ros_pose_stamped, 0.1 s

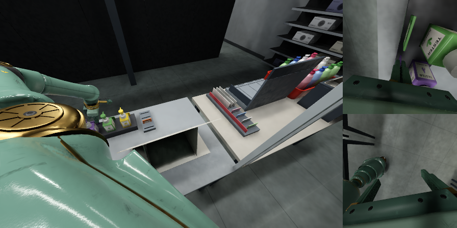R 199 -583 439, 0 0 -100, 0 -100 0, 110. L 149 687 76, -23 13 -96, -50 -87 0, 3. Base. Head 39 49. Camera 105 50 639, 51 42 -75, 63 -77 0
right_pose: {position: {x: 0.1993, y: -0.5833, z: 0.4391}, orientation: {x: 1.000, y: 0.000, z: -0.001, w: 0.001}}
right_gripper: {position: 0.1100}
left_pose: {position: {x: 0.1492, y: 0.6867, z: 0.0765}, orientation: {x: -0.957, y: 0.257, z: 0.131, w: 0.033}}
left_gripper: {position: 0.0029}
base: {forward: 0.0000, left: 0.0000, turn_left: 0.000}
head: {pan: 0.686, tilt: 0.851}

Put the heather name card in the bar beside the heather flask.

right_pose: {position: {x: 0.1996, y: -0.5833, z: 0.4390}, orientation: {x: 1.000, y: 0.000, z: -0.001, w: 0.000}}
left_pose: {position: {x: 0.1492, y: 0.6873, z: 0.0705}, orientation: {x: -0.957, y: 0.257, z: 0.131, w: 0.033}}
left_gripper: {position: 0.0000}
head: {pan: 0.685, tilt: 0.850}
